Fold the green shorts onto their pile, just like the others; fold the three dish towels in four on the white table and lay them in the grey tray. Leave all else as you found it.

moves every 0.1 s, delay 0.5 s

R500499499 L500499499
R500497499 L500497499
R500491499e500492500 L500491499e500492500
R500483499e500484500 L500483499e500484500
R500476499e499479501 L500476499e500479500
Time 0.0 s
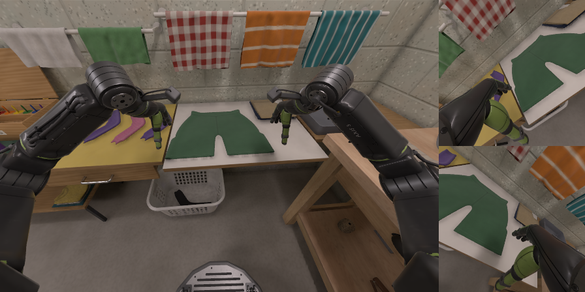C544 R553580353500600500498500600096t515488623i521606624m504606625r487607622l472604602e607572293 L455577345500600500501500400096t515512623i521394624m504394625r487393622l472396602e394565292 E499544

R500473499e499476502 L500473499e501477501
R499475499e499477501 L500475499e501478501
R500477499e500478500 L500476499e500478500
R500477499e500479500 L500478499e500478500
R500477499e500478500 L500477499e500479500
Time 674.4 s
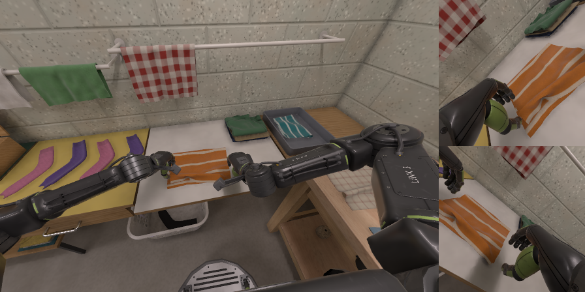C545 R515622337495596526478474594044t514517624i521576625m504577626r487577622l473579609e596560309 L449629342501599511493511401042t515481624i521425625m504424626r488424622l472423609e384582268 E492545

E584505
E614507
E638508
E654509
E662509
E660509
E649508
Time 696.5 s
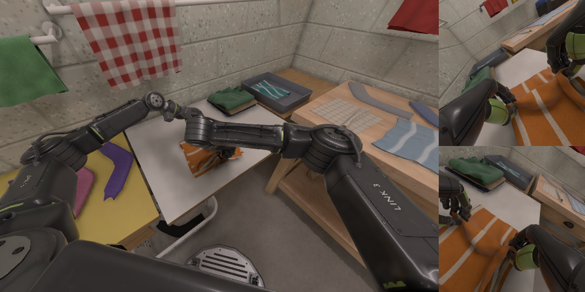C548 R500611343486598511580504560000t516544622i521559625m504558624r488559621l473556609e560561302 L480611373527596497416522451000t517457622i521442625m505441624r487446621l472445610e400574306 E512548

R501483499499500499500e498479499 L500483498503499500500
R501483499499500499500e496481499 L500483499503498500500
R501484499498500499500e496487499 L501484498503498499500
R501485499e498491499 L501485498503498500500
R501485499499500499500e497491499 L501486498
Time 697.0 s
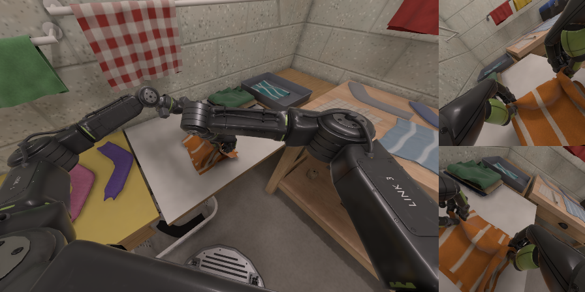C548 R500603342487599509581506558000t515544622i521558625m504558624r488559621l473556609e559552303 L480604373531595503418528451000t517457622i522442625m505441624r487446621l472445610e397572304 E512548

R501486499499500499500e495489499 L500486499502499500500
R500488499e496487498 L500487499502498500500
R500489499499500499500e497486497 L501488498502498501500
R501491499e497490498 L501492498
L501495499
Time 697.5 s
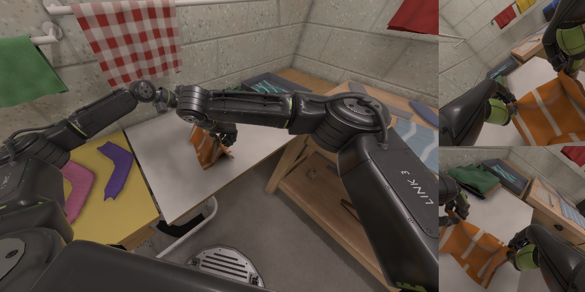C548 R500594342489599506581506558000t515544622i521558625m504558624r488559621l473556609e558544302 L480595373531595509420531449000t517457622i522442625m505441624r487446621l472445610e395568303 E512548

L501498499
hold
hold
hold
hold
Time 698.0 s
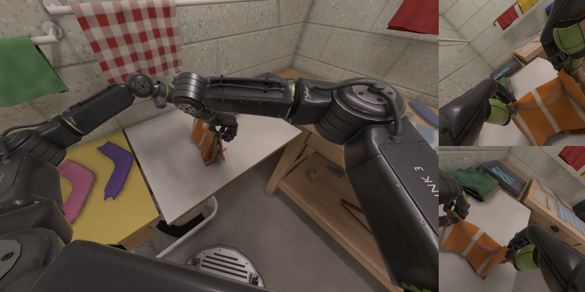C548 R500589343490599504581506558000t515544622i521558625m504558624r488559621l473556609e557537301 L480590373530595512420532448000t517457622i522442625m505441624r487446621l472445610e394566303 E512548

R501499498
hold
hold
hold
hold
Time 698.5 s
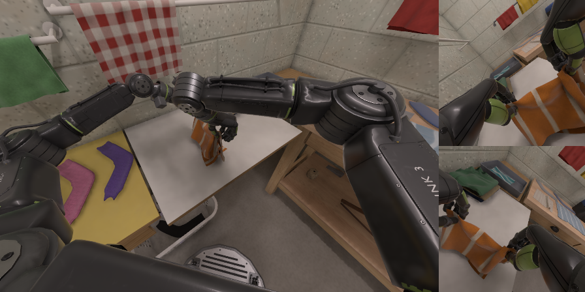C548 R500589343490599504581506558000t515544622i521558625m504558624r488559621l473556609e557537301 L480590373530595512420532448000t517457622i522442625m505441624r487446621l472445610e394566303 E512548

hold
hold
R500498499501500501500 L501495499501499500500
R500497499502500502500 L501491499
R500497499503500502500 L501488498502500501500
R501497500504500502500 L501487498
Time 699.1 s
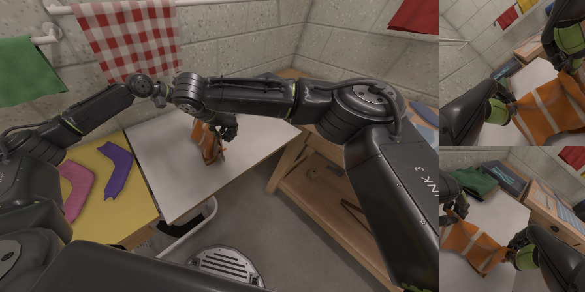C548 R501589342490599504581506558000t515544622i521558625m504558624r488559621l473556609e557537301 L480590373530595512420532448000t517457622i522442625m505441624r487446621l472445610e394566303 E512548

R501497500505500502500 L501487499501499501500
R500496500505500502500 L501486499501499501500
R500496500504500502500 L501485499502500501500
R500496500504500503500 L501484499502500501500
R500497500505500503500 L501485498502499501500
R500497500505500502500 L501485498
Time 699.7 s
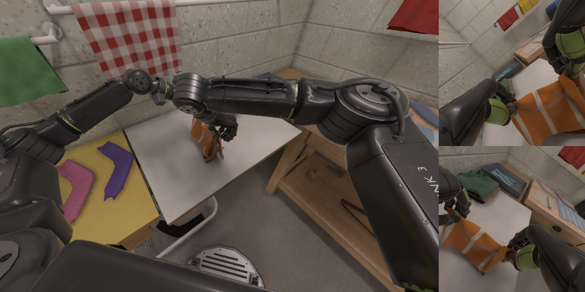C548 R500588343488599508581505558000t515544622i521558625m504558624r488559621l473556609e558537301 L480586373529595514420532449000t517457622i522442625m505441624r487446621l472445610e394564303 E512548

R500497500504500502500 L501485499502500501500
R499496500504500502500 L501486499
R500497500504500502500 L501486499501499501500
R500497500504500502500 L501487499501499501500
R500497500504501502500 L502488498
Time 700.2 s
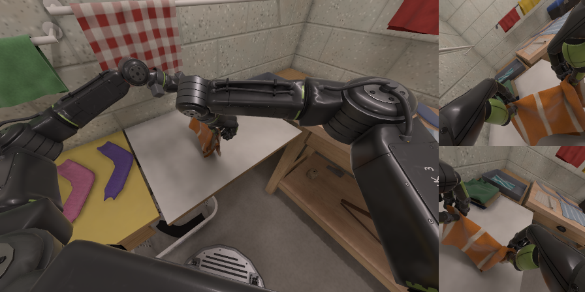C548 R499587344483597517581504559000t515544622i521558625m504558624r488559621l473556609e560537301 L480579373527595517421532448000t517457622i522442625m505441624r487446621l472445610e394562304 E512548

R500497500503500502500 L501490498501500500500
R501498499502500501500 L501494499
R501499499
hold
hold
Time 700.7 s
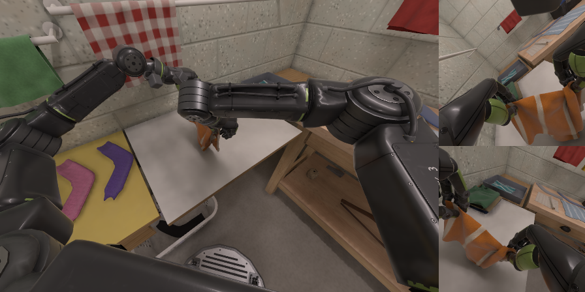C548 R499586345480595524581502559000t515544622i521558625m504558624r488559621l473556609e562536301 L480572373526595520421532449000t517457622i522442625m505441624r487446621l472445610e395559305 E512548

hold
L500498498
hold
hold
hold
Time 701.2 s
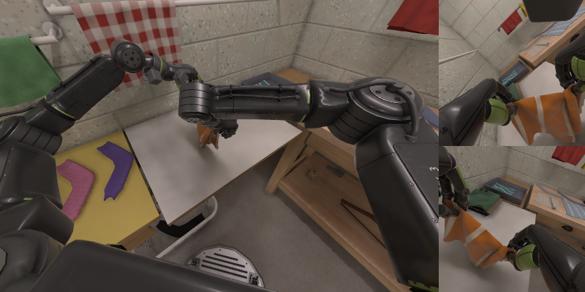C548 R499585345479594527581502559000t515544622i521558625m504558624r488559621l473556609e562537301 L480569373526594520421533449000t517457622i522442625m505441624r487446621l472445610e396559305 E512548

L501499499
hold
hold
hold
R500500499502500502500 L502496498502499501500
